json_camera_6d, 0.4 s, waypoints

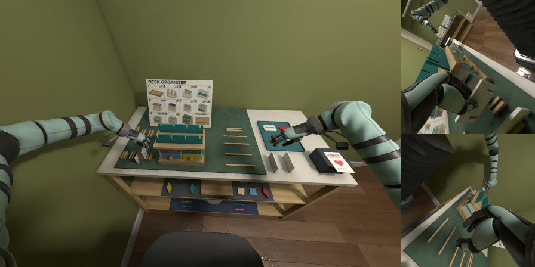R 314 41 528, -7 53 84, -100 -9 -3, 25, tips 13 21 105, 18 58 105, 3 58 106. L -284 63 676, 1 56 83, -100 -3 3, 1, tips 13 -31 104, 17 -45 104, 3 -44 105. Base. Camera 1443, 0 -69 -72
{"right": {"position": [0.314, 0.041, 0.528], "rotation": [-0.055, 0.842, -0.537, -0.996, -0.087, -0.033], "gripper": 0.025, "thumb": [0.013, 0.021, 0.105], "index": [0.018, 0.058, 0.105], "middle": [0.003, 0.058, 0.106]}, "left": {"position": [-0.284, 0.063, 0.676], "rotation": [-0.043, 0.827, -0.561, -0.999, -0.028, 0.035], "gripper": 0.001, "thumb": [0.013, -0.031, 0.104], "index": [0.017, -0.045, 0.104], "middle": [0.003, -0.044, 0.105]}, "base": [0.000, 0.000, 0.000]}

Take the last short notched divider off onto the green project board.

{"right": {"position": [0.311, 0.041, 0.525], "rotation": [-0.055, 0.842, -0.537, -0.996, -0.087, -0.034], "gripper": 0.025, "thumb": [0.013, 0.021, 0.104], "index": [0.018, 0.058, 0.105], "middle": [0.003, 0.058, 0.106]}, "left": {"position": [-0.283, 0.082, 0.696], "rotation": [-0.042, 0.828, -0.559, -0.999, -0.028, 0.035], "gripper": 0.000, "thumb": [0.012, -0.040, 0.101], "index": [0.017, -0.041, 0.102], "middle": [0.003, -0.039, 0.103]}, "base": [0.000, 0.000, 0.000]}
